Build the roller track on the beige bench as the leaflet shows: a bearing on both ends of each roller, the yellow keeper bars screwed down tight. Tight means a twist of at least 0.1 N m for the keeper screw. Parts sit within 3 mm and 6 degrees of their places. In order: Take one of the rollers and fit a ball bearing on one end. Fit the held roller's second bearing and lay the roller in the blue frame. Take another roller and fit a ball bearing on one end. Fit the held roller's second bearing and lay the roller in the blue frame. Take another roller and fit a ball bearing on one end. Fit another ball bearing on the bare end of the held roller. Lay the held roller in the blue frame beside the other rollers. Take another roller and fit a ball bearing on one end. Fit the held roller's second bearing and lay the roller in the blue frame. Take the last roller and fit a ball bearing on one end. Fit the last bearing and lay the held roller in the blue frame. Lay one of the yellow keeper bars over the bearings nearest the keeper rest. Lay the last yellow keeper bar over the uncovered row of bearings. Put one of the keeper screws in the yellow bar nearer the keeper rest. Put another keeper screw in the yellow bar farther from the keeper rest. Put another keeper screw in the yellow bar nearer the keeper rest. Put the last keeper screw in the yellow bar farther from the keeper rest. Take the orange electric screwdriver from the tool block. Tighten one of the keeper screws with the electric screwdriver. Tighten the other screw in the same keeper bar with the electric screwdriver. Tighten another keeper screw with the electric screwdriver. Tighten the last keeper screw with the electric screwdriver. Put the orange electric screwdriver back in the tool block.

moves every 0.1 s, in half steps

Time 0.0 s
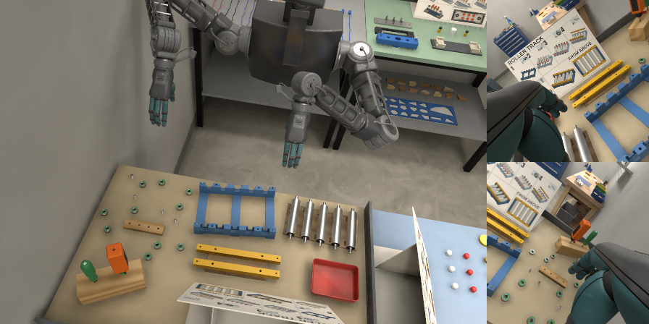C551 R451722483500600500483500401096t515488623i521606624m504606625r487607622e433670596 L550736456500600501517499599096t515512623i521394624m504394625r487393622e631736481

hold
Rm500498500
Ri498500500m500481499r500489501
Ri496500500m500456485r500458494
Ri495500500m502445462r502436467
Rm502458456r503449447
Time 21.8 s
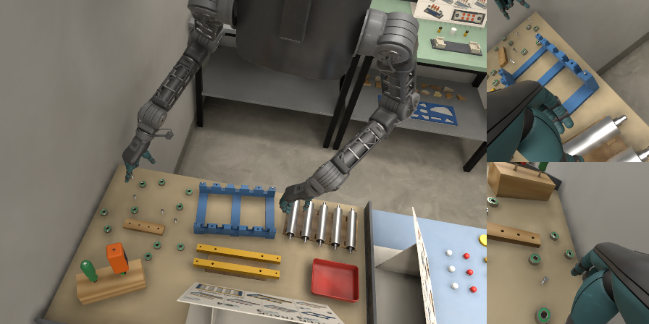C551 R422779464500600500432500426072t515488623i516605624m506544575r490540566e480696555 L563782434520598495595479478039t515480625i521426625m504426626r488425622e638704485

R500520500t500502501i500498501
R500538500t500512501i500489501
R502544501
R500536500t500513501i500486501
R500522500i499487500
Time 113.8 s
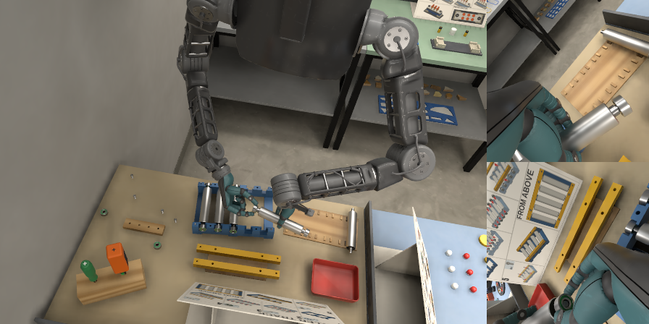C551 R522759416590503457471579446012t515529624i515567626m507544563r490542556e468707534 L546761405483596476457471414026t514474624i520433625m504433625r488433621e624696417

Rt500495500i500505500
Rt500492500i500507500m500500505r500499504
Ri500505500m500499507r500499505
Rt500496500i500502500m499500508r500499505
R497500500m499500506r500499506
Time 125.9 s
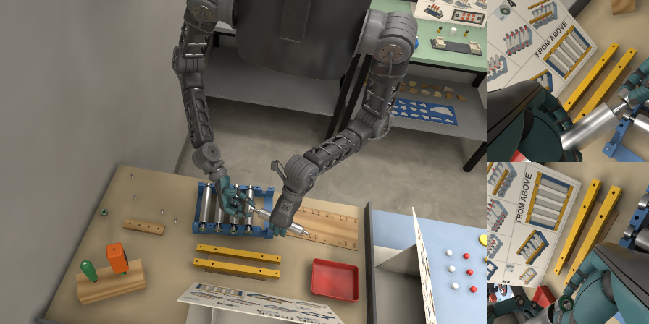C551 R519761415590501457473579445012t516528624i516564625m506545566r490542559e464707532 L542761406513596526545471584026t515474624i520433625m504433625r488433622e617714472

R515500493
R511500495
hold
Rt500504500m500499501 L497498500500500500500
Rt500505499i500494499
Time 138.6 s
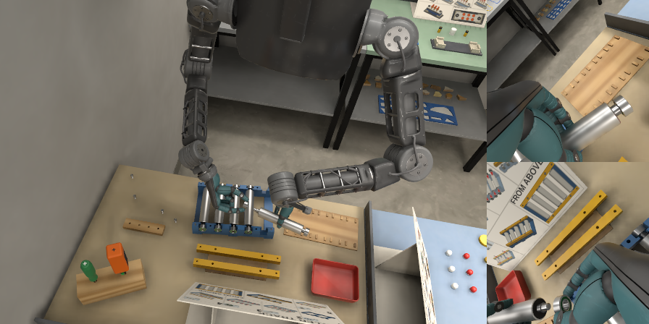C551 R514759419596524485471579446012t515527624i515564626m507544566r490542559e472710530 L545761406487596474458471414026t515474624i521433625m504433626r487433621e622696417

R500500500
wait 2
R513502492500500497500
R526506484498500496500
R530504482
R521502488498500499500
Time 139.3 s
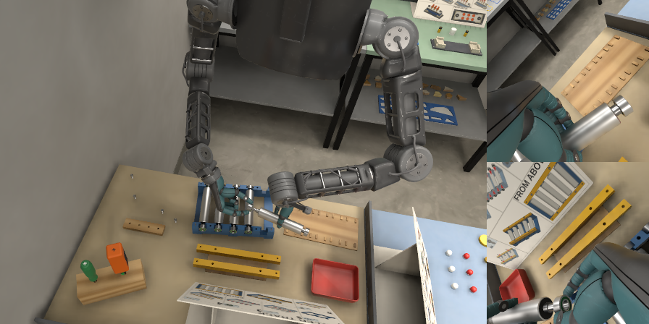C551 R518760416596522484473579445012t515527624i515564626m507545566r490542559e475711527 L545761406487596474458471414026t515474624i521433625m504433626r487433621e622696417

R516500492
R515500493
R511500495
R504500498
hold
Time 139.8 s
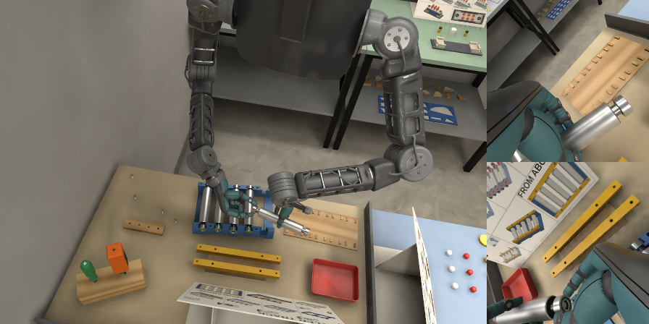C551 R521760415596522484473579445012t515527624i515564626m507545566r490542559e476711526 L545761406487596474458471414026t515474624i521433625m504433626r487433621e622696417

hold
R500500500
Rt500502499i500497499
Rt499500500i500499500
Rt500498500i500502500
Rt500496500i500504500
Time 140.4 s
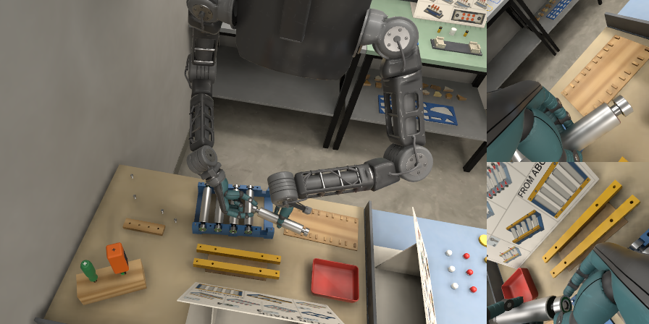C551 R521760415596522484473579445014t515526624i515565626m507545566r490542559e476711526 L545761406487596474458471414026t515474624i521433625m504433626r487433621e622696417

Rt500492500i500509500m500500502r500499502
Rt500495500m500498504r500499504
Ri500504500m499499505r500499505 Lt502478493m500508497r501503500
Rm499500505r500500504
R489500505m500500504r500500503
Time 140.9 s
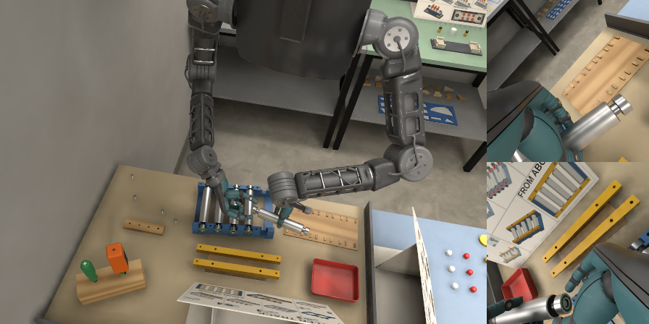C551 R521760415596522484473579445023t515520624i515573626m506543571r490540564e476711526 L545761406487596474458471414026t516474624i521432625m504433626r488433622e622696417

R472498512m500500502r500500502
R451496524500494507500m500500502
R434494534499480522500
R424490536499468536500 L496502505502492501500
R424486536497462545500 L494506515506480502500
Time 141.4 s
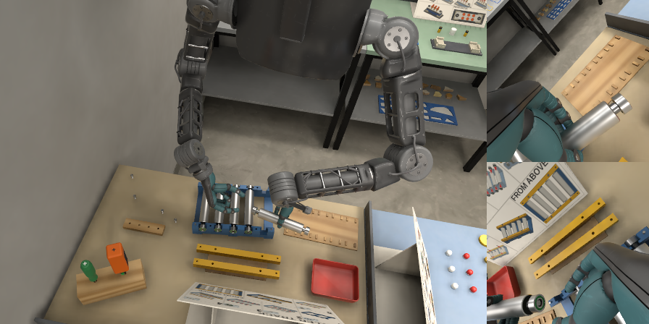C551 R508759422593535495469575441023t515520624i515573626m506543574r490540566e465709529 L545761406487596474459471413026t516474624i521432625m504433626r488433622e622697417

R431488537498460548500 L490512527511464505500
R437490539499458549500 L489514536514450508500
R440488538499458549500 L487516538516442509500
R443488538499458549500 L487516535517438510500
R445490539500458547500 L490516535516438512500t499478493r500504499
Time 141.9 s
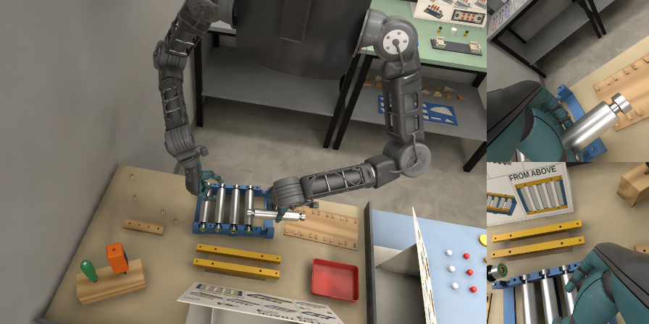C551 R492758432571568521463561429023t515520624i515573626m506543574r490540566e448702528 L542764414491598480495479402026t516474624i521432625m504433626r488433622e626701426

R445490539500458547500 L489514532516438512500
R442490542499458546500 L491514533517438510500e531516559
R441492544499460546500 L488514533519438511500
R448494541499466539500 L488514533518438513500
R457494533499476529500 L491514530516438512500
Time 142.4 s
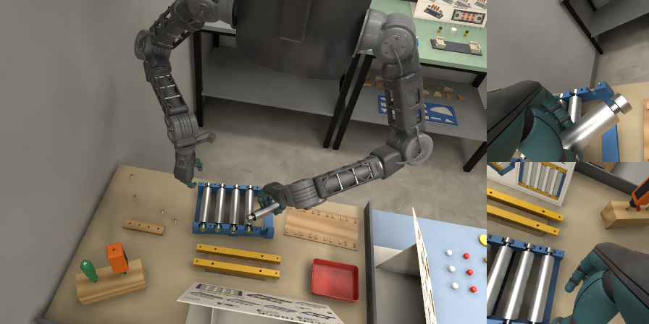C551 R475756444523589539470545416023t515520624i515573626m506543574r490540566e435693529 L539769423490599491554498416026t516474624i521432625m504433626r487433622e634705440

R472496522500484517500 L492516531517438510500
R486498509 L491518533517438510500
R496500502500498503500 L492520531517438510500
R500500500 L492522531516438512500e515502588
L491528530516438512500
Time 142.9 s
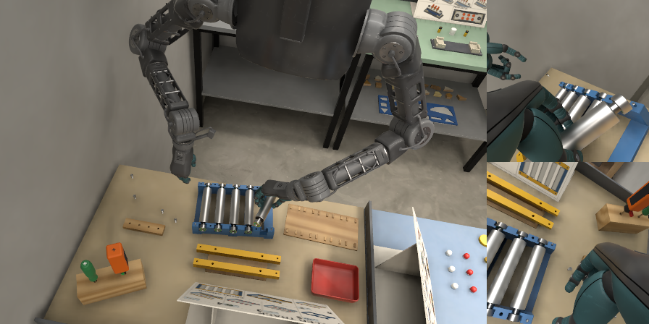C551 R471756447513591540472542414023t515520624i515573626m506543574r490540566e432690531 L537774432484599499589514457026t516474624i521432625m504433626r487433622e640706459

L492534529515442511500
L496538519511452508500
L497538510506470505500
L498530503503486502500
L497516500
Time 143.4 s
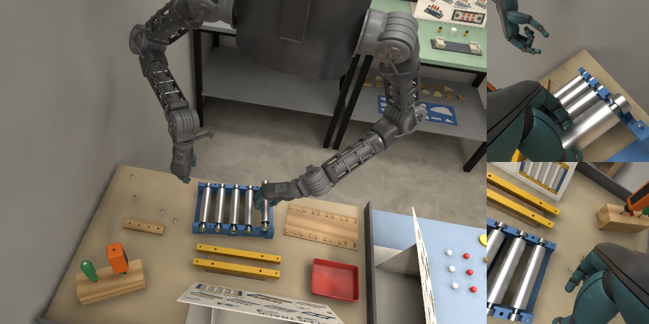C551 R471756447513591540472542414023t515520624i515573626m506543574r490540566e432690531 L535783436478598501597522492026t516474624i521432625m504433626r487434622e639706473

L500504500
hold
hold
L499506502496502499500
L499516504493504500500
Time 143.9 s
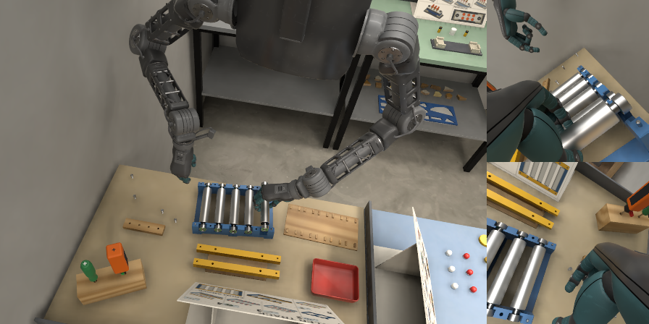C551 R471756447513591540472542414023t515520624i515573626m506543574r490540566e432690531 L535785436478598500597522491026t516474624i521432625m504433626r487434622e639706473

L499520504493502500500
L499516502
L500508500
hold
hold
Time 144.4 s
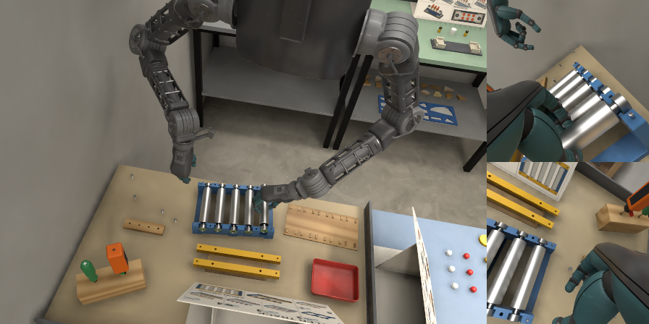C551 R471756447513591540472542414023t515520624i515573626m506543574r490540566e432690531 L535788437478598498597522490026t516474624i521432625m504433626r487434622e638707473

hold
Lt498478493
L498504499
L498514499502502501500
L498520499
L498520499
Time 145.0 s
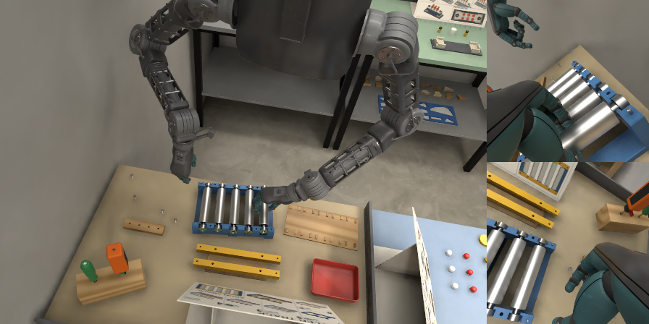C551 R471756447513591540472542414023t515520624i515573626m506543574r490540566e432690531 L535790436478597498597522489026t516474624i521432625m504433625r487434622e637707471

L499514502
hold
hold
L500502500t499483495i500509498m500505498r500503499
L503498500t499494499i500503500m500502500r500501500
L503476500t500501500i500499500m500499500r500499500
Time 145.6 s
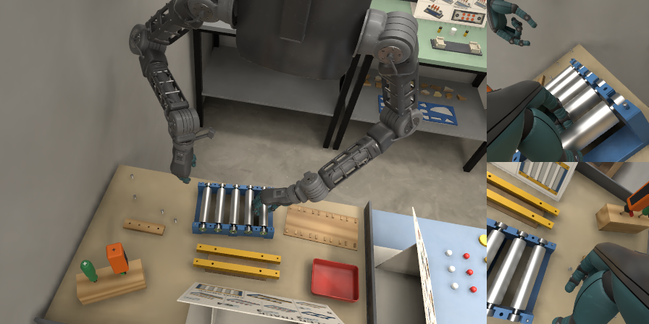C551 R471756447513591540472542414023t515520624i515573626m506543574r490540566e432690531 L535792436477597498597522489027t516474624i521432625m504433626r487434622e637707471

L508452499498504499500t500503500i500497500m500497500r500497500e519490511
L524432495491522489500t500503500i500496500m500496500r500496500
L543432492482542477500t500503500i500497500r500495500
L559448483478554469500t500502500i500499500m500498500
L569468483479558468500
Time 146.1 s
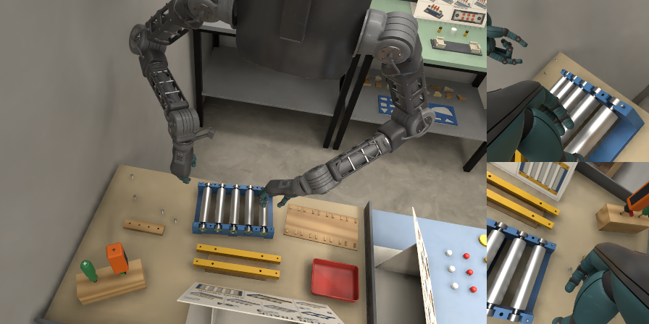C551 R471756447513591540472542414023t515520624i515573626m506543574r490540566e432690531 L543778435489599492593508465035t516478625i521428625m504428626r487428622e645703466

L573484484479558468500
L574488487477558466500
L574492487477558466500
L572492486478558469500e518480458
L576492484478556469500t499500500e519478467
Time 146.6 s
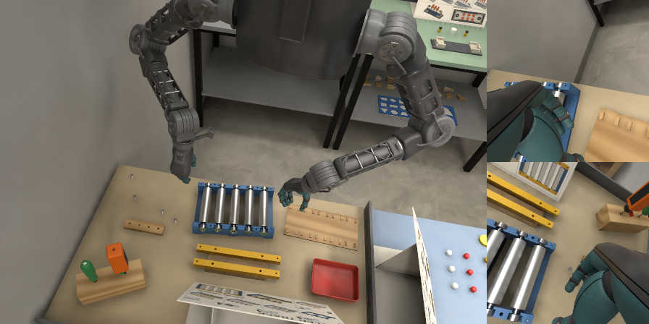C551 R471756447513591540472542414023t515520624i515573626m506543574r490540566e432690531 L562774430508596473562474426035t516479625i521428625m504428626r487428622e651698452

L577490486479554470500
L568490488483544473500
L555494488487532481500
L532498493493518490500
L514498498
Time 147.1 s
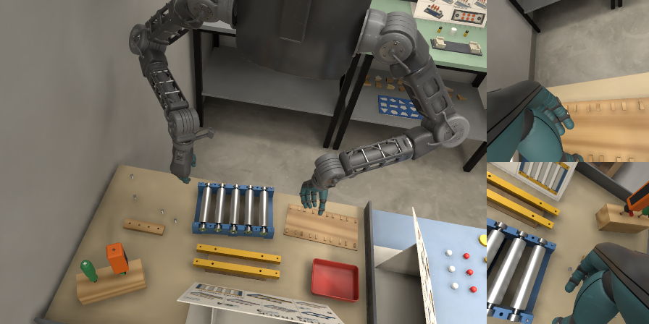C551 R471756447513591540472542414023t515520624i515573626m506543574r490540566e432690531 L578772426513589457528455415035t515479625i521428625m504428626r487428622e657692446

hold
hold
hold
B499500497
B497500489
B493499477
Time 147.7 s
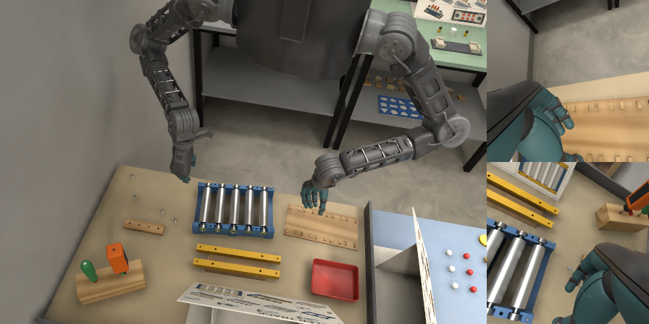C551 R470755448513591540471542414023t515520624i515573626m506543574r490540566e432690532 L578772426513589456526455415035t515479625i521428625m504428626r487428622e656692445

B488498465
B484497453
B481496442
B479495433
B477494426
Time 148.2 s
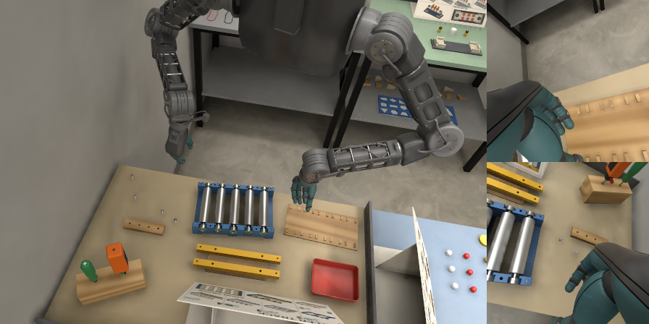C551 R465755470520591537457542420023t515520624i515573626m506543574r490540566e442690559 L567772430505589455511455412035t515479625i521428625m504428626r487428622e648692435

B476493421
B476491418
B477489417
B479488418
B481488420
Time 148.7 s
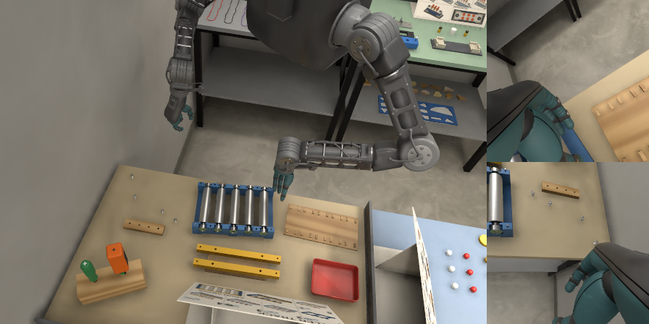C551 R461755507530591530436542436023t515520624i515573626m506543574r490540566e465690600 L548772440492589455486455412035t515479625i521428625m504428626r487428622e627692422

B483489425
B485489433
B488490442
B491491452
B494494463
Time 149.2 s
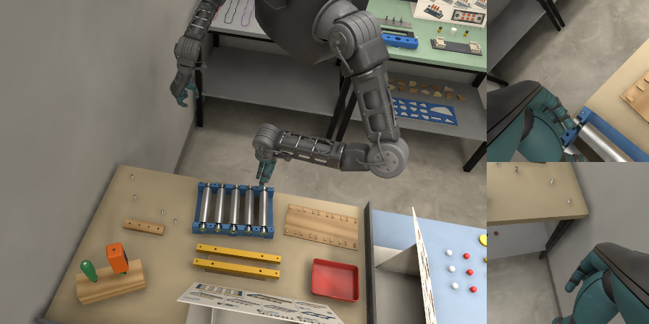C551 R464756536536591522423542452023t515520624i515573626m506543574r490540566e488690625 L533772451482589458466455417035t515479625i521428625m504428626r487428622e606692416

B496496475
B498498488
hold
hold
hold
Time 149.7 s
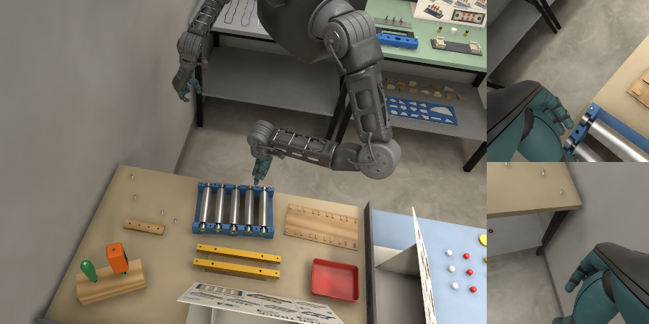C551 R465756541537591521421542455023t515520624i515573626m506543574r490540566e493690630 L530772454480589459463455419035t515479625i521428625m504428626r487428622e601692415

hold
L502508511
L506518519
L506526519
L501526508498500499500
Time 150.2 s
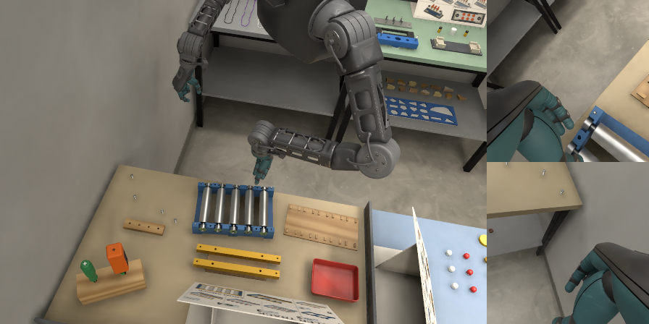C551 R465756541537591521421542455023t515520624i515573626m506543574r490540566e493690630 L531774456480589459463455419035t515479625i521428625m504428626r487428622e601693417

L500518500
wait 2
L500500500
hold
Li500498500
Lt500507501i501490502m500495501r500505498
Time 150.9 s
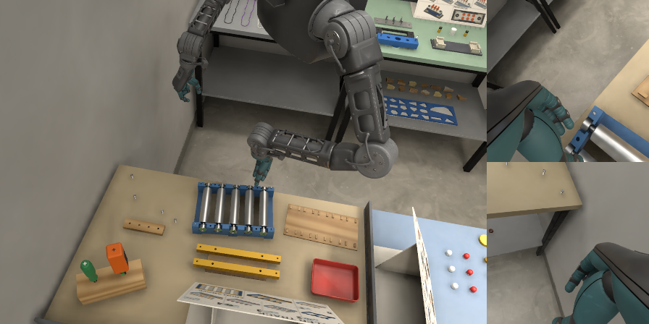C551 R465756541537591521421542455023t515520624i515573626m506543574r490540566e493690630 L531777457481589459462454419036t515479625i521427626m504428626r487428622e601694418

Lt500519502i501480502m501483502r501522485
Lt500527500i502471499m502473501r503533464
Lt501526497i502479498m502472499r503526455
Li501486497r502509462
Lm501491498r500501482
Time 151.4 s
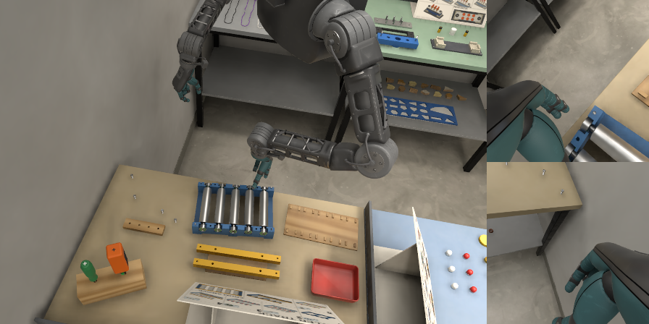C551 R465756541537591521421542455023t515520624i515573626m506543574r490540566e493690630 L531777457481589459462454419096t515510624i523396625m506395626r490460571e601694418

Lt500503499r500501493
Lr500500496
hold
hold
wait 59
L502510497t500496501i500503501m500503500
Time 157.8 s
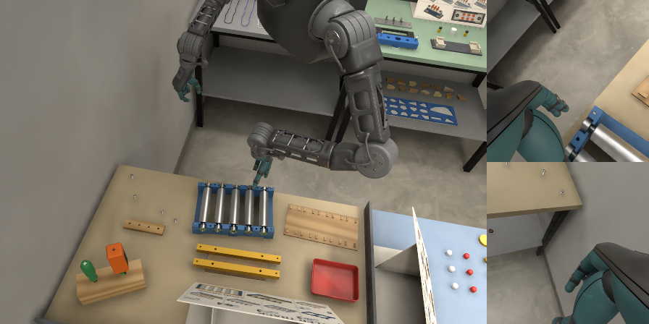C551 R465756541537591521421542455023t515520624i515573626m506543574r490540566e493690630 L531777457481589459462454419096t515512623i523395625m506393625r490460566e601694418

L505524494502500501500t500485502i500512501m500512500
L504544491t500491501m500512500
L501556488t500494500i501509499m500512500
L497544483t500497500i501501499m500505500
L498520479i500499500m500501500
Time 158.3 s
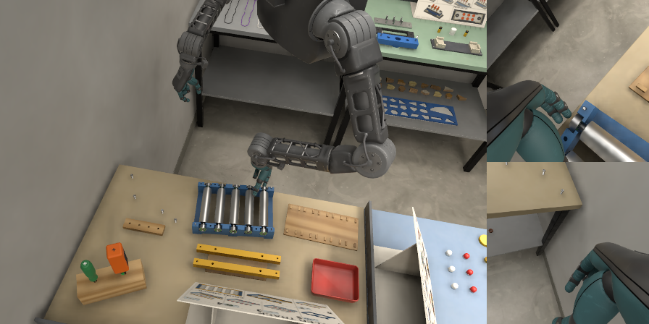C551 R465756542537591521421542455023t515520624i515573626m506543574r490540566e493690630 L531787454481589459463455419077t516501624i524409625m506408625r490460566e600696419

L500504480t500488501i500504501m500504500r500499498
L501500491t500497500i500503500m500502500r500499500
L502500511t500491500i500506500m500505500r500500499
L497498525t499504500i500501500m500499500r500500501
L476498527t499504500i500499500
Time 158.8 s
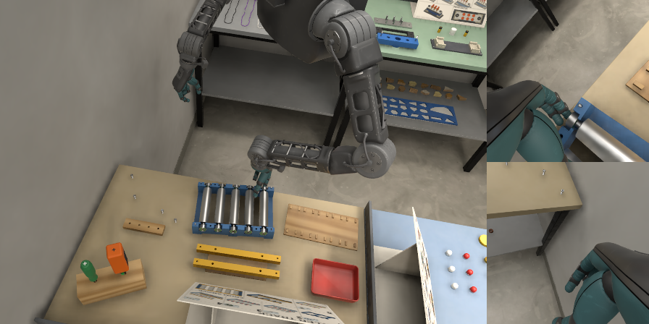C551 R465756541537591521421542455023t515520624i515573626m506543574r490540566e493690630 L531788454480589459463455419065t515492625i524412626m506412625r490460565e600696419

L451500516r500500501
L436500503t500502499
L439500493
L460500483
L484500478
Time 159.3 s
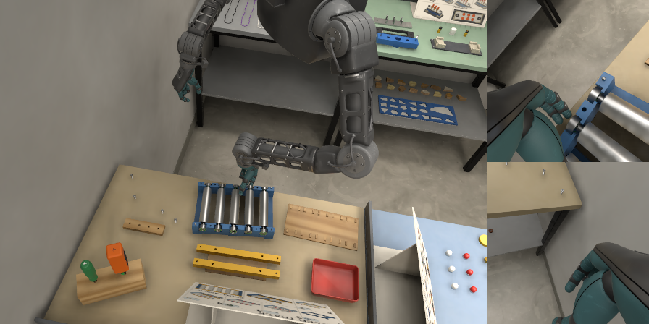C551 R465755542537591521421542455023t515520624i515573626m506543574r490540566e493690630 L518788455480589459463455419072t515497624i524409626m506410625r490460566e590701422

L498500482
L501500491
L500500510
L497500525
L476500527i500501500
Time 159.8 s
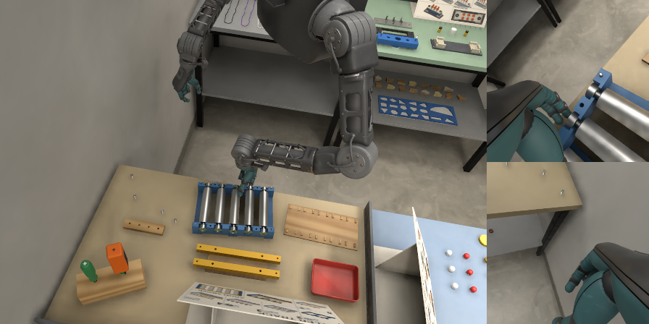C551 R465756541537591521421542455023t515520624i515573626m506543574r490540566e493690630 L518788454480589459463455419073t515497624i524409626m506410625r490460566e590701423

L451500516
L436498503
L440498494e454516519
L462500485
L484500478
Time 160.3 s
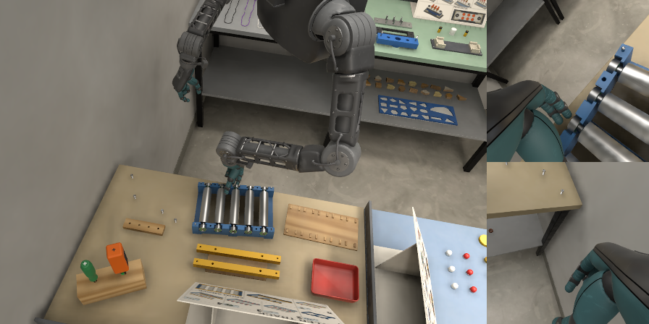C551 R465755541537591521421542455023t515520624i515573626m506543574r490540566e493690629 L505788455480589459463455419072t515497624i524409625m506410625r490460566e580705427

L500500480
hold
L501500513
L496500526
L476500527
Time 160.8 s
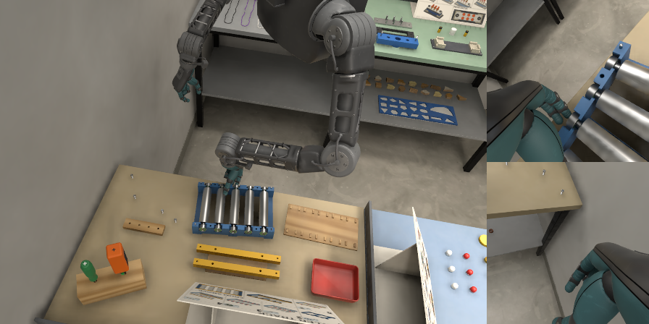C551 R465756541537591521421542455023t515520624i515573626m506543574r490540566e493690629 L505788455480589459463455419072t515497624i524409625m506410625r490460566e580705427

L452500515
L437500501
L439500495
L460500483
L484498478
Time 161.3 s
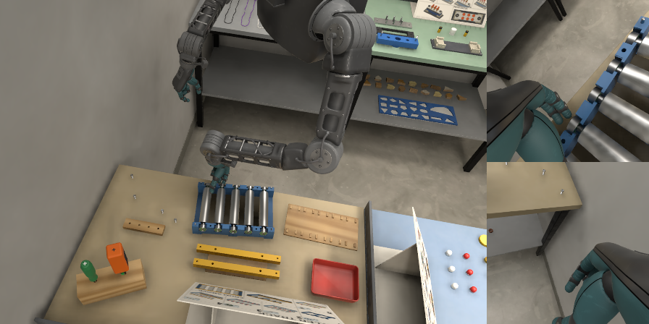C551 R465755542537591521421542455023t515520624i515573626m506543574r490540566e493690629 L492788456480589459463455419072t515497624i524409625m506410625r490460566e569707430

L500500480
L500500493
L499500512
L497500525
L476500527
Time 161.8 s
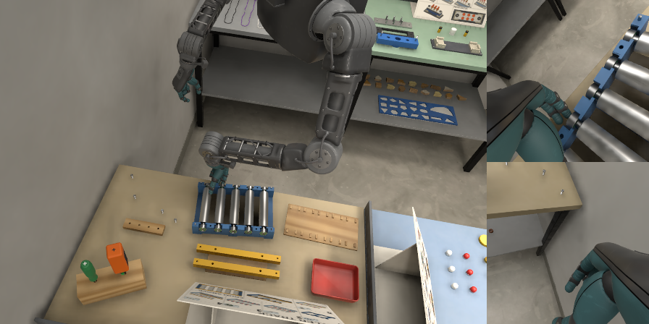C551 R465756541537591521421542455023t515520624i515573626m506543574r490540566e493690629 L492788456480589459463455419072t515497624i524409625m506410625r490460566e568707430

L452500515
L434498502
L440500494
L462500485
L485500479
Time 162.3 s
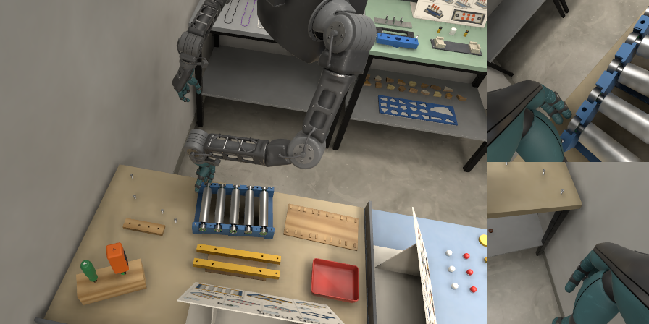C551 R465755542537591521421542455023t515520624i515573626m506543574r490540566e493690629 L479788456481589459463455419072t515497624i524409625m506410625r490460566e557707434

L498500482
L500500490
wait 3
Li500502500
hold
L501500496
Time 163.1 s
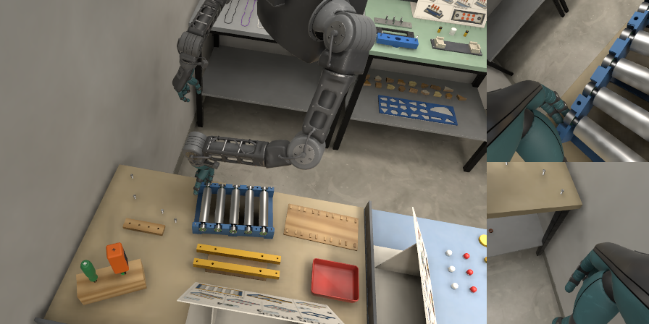C551 R465756542537591521421542455023t515520624i515573626m506543574r490540566e493690630 L479788454480589459463455419073t515497624i524408625m506410625r490460566e557706433

Li500503500
hold
hold
L502500511498500499500i501504501
L502496524
L502474524
